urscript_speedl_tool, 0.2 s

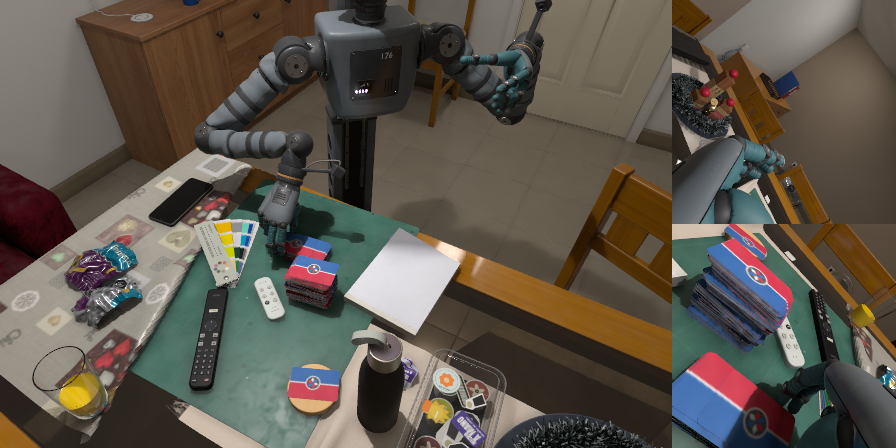R -126 757 731, -7 100 1, -37 -2 -93, 58, tips 15 9 125, 24 81 126, 6 82 125, -10 40 66, -21 39 59. L 271 398 808, -93 -6 -37, -37 -10 93, 96, tips 15 12 123, 21 -106 124, 4 -106 125, -13 -107 122, -28 -104 102. Camera 789, -1 70 72, 100 1 0

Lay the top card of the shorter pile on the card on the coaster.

speedl(in_tool([0.000, 0.000, 0.000, 0.00, 0.00, 0.00]), a=5) # right
rq_move(104) # right
set_thumb([-0.001, 0.003, -0.005]) # right
set_index([0.000, 0.000, 0.000]) # right
set_middle([0.000, 0.000, 0.000]) # right
set_ring([0.000, 0.001, -0.005]) # right
set_little([0.000, 0.000, 0.000]) # right
speedl(in_tool([0.000, 0.000, 0.000, 0.00, 0.00, 0.00]), a=5) # left
rq_move(0) # left
set_thumb([0.000, 0.000, 0.000]) # left
set_index([0.000, 0.000, 0.000]) # left
set_middle([0.000, 0.000, 0.000]) # left
set_ring([0.000, 0.000, 0.000]) # left
set_little([0.000, 0.000, 0.000]) # left
